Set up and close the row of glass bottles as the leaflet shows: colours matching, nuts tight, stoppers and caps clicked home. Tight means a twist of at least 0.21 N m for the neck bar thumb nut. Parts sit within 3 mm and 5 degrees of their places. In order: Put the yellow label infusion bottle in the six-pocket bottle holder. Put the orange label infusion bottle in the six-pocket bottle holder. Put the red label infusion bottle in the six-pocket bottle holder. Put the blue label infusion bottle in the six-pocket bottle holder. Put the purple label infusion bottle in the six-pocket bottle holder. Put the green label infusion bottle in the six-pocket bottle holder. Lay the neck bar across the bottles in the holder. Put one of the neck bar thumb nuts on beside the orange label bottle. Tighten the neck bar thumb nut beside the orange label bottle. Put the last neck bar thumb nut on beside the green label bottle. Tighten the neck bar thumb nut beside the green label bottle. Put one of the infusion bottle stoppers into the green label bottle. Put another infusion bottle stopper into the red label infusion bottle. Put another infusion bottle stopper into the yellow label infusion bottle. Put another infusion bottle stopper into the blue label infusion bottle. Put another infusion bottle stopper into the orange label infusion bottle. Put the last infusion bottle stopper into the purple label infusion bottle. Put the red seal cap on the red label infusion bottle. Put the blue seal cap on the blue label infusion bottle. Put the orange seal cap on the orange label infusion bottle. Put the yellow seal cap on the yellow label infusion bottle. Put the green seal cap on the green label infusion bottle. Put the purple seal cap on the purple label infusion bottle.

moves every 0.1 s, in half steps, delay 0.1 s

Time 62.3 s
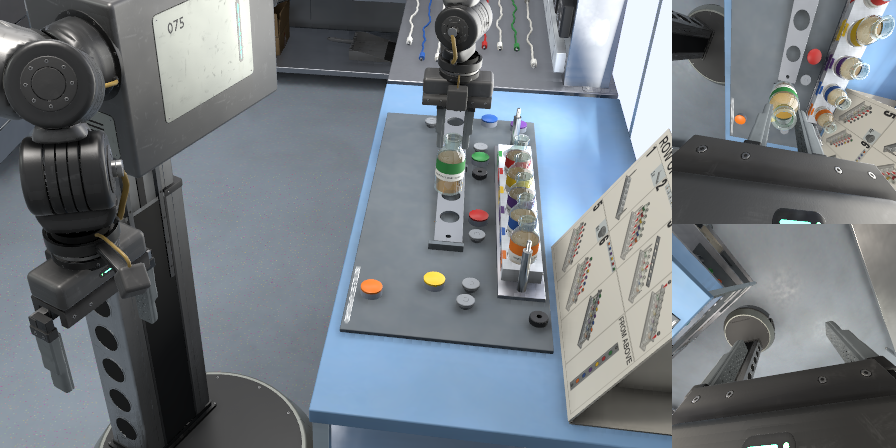C536 R441653407500600500446500416110e382567420 L551675558500600500599500486031e561584614

L558480590
L560480590
L560482590
L560486590
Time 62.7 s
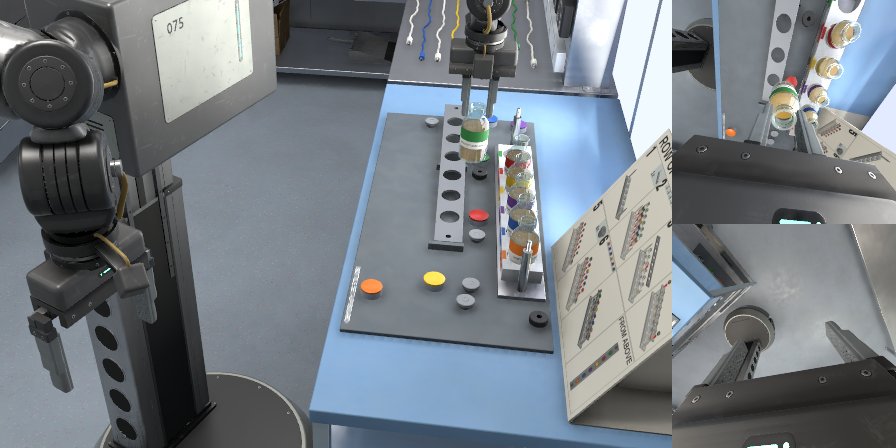C536 R441653407500600500446500416110e382567420 L564671577500600500599500486031e557584635

L560490590e475514567
L560492590e476512557
L560496590e478516553
L560506590e483522544
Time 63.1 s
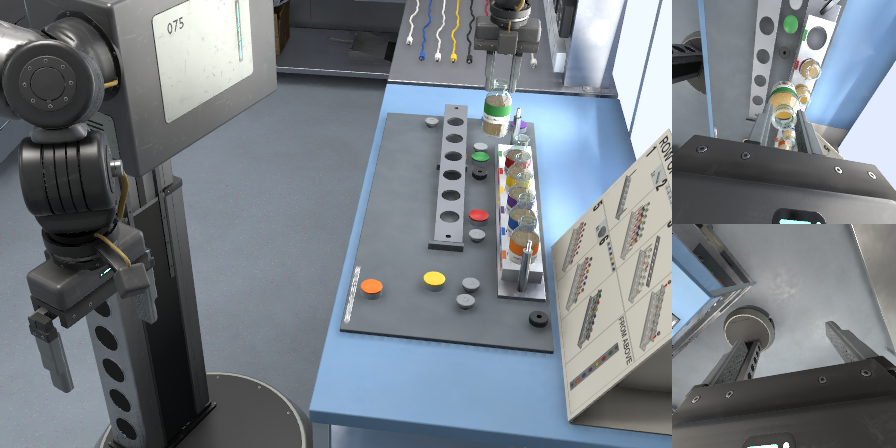C536 R441653407500600500446500416110e382567420 L577669596500600500599500486031e552588650

L560516588e486524536
L556534584e491528527
L548554571e498532518
L531576545e505540509
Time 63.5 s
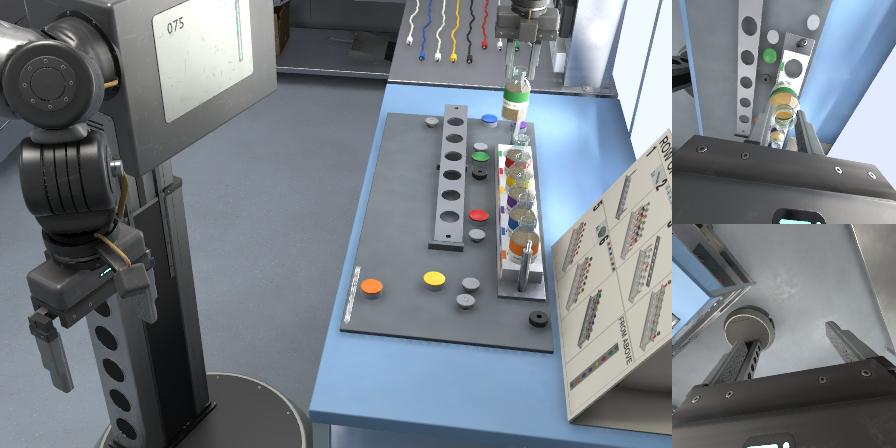C536 R441653407500600500446500416110e382567420 L587671613500600499599500486031e549593659

L514588519
L504582504
L502560498
L500536498
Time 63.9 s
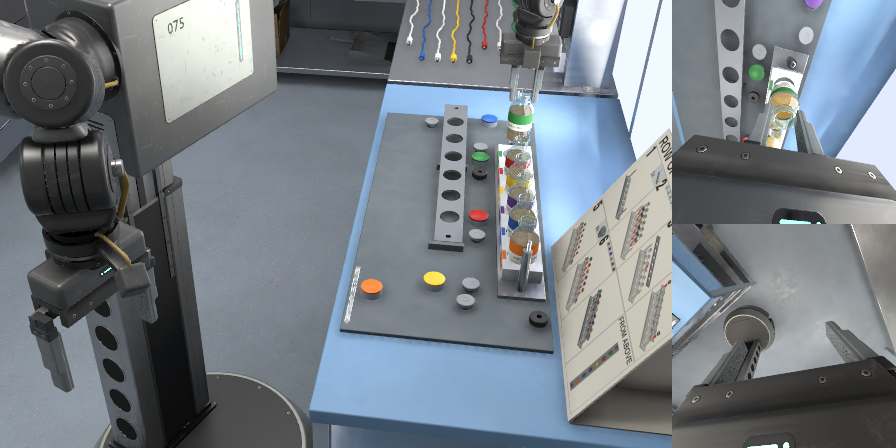C536 R441653407500600500446500416110e382567420 L593690621500600500599500486031e550601660

L500520498
L500508498
hold
L500500500
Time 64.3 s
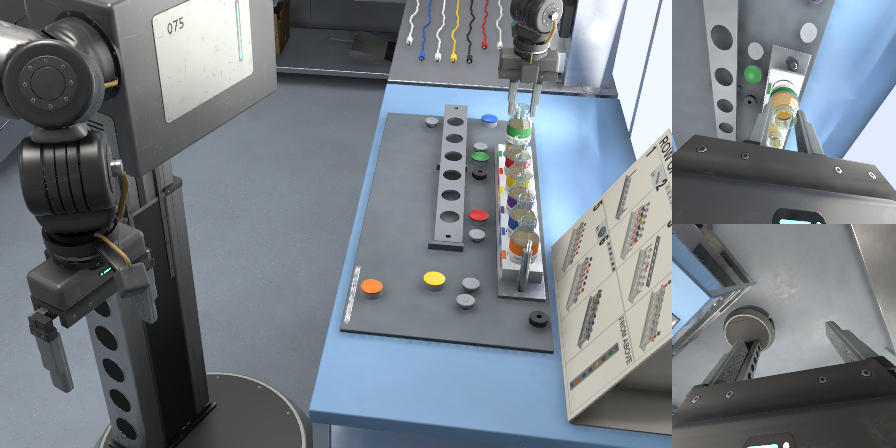C536 R441653407500600500446500416110e382567420 L593695621500600500599500486031e551604659

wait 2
L498498500
L498500500
L498506500
L498514498
